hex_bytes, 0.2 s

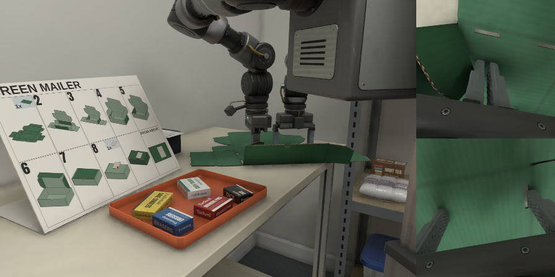R 281 293 1061, 0 100 0, 99 0 14, 105. L 143 278 976, 0 100 0, -6 0 100, 6. Base. Camera 308, 0 23 97, 100 1 0

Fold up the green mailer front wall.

7958616927FD808A2F5B884895F79C8067FEA35A46800800800
